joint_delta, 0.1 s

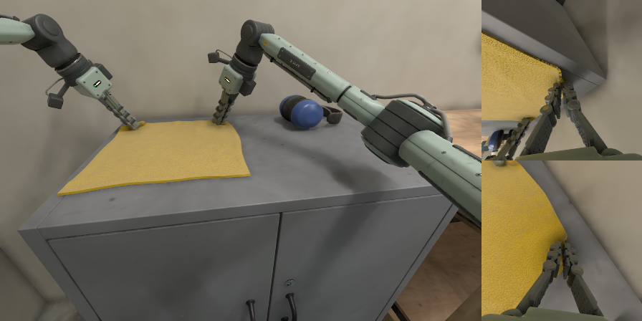R joints 89 18 -59 59 -103 85 -8, 762 -45 23, 35 36 -86, 72 -70 0, 4. L joints 119 34 -121 62 130 -62 154, 756 203 24, 36 -35 -86, 70 71 0, 4. Torso joints 235. Camera 156 -14 221, 86 -13 -50, -16 -99 0

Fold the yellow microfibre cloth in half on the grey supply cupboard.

R513510501524509517460502 L520515510527485487462500
